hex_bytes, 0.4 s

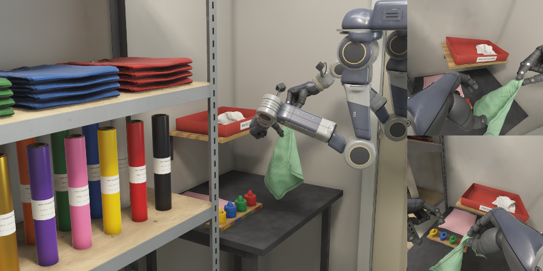R 317 343 1852, -37 88 -30, -79 -13 60, 0, tips 15 36 125, 24 50 126, 4 49 127, -10 43 56, -22 42 51. L 235 394 1749, 53 65 54, 71 1 -70, 60, tips 15 -9 124, 24 -84 126, 6 -84 125, -10 -41 65, -21 -39 59. Base. Camera 1490, 0 22 97, 100 2 0

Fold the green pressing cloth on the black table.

80B7FE7DD7F28117FAFFF8008008008008008008008008008008008008008008007EC80C7B97FA8317F35F080080080080080080080080080080080E803800800800800800800
